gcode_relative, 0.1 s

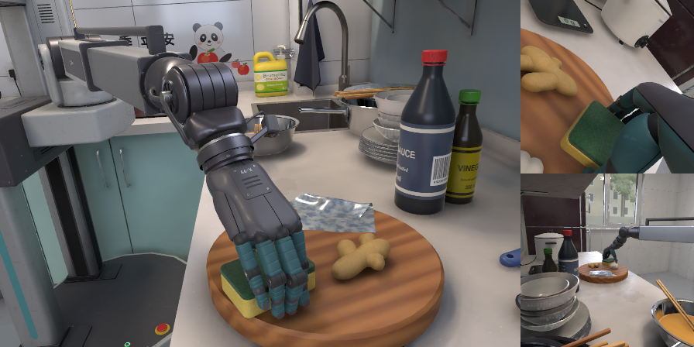R 521 -773 873, 0 -1 -100, 50 -87 1, 76, tips 15 2 122, 21 93 122, 4 93 123, -12 94 119, -28 93 103. Camera 499 -1130 1141, 4 93 -36, 100 -6 -6

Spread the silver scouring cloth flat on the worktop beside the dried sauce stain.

G91 G1 X1.1 Y0.8 Z13.1 A0.0 B0.0 C0.0 S74.5
M100 (thumb) -0.2 1.6 -0.2
M100 (index) 0.0 -2.0 -0.5
M100 (middle) -0.1 -2.1 0.3
M100 (ring) -0.4 -2.2 -0.3
M100 (little) 0.1 -1.0 1.4
